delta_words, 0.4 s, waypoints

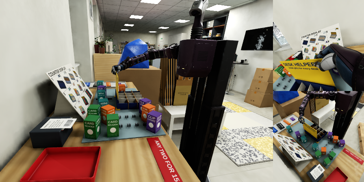R -149 179 986, 9 45 -89, -99 -8 -14, 0, tips 13 34 103, 20 43 105, 5 43 105, -9 36 47, -18 35 43. Base. Camera 386, 1 30 95, 100 -4 0

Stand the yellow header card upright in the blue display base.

R right 1 down 9 near 2 tipaway 1t503533480i495481489m498483489r500500500l501499501 B500500500
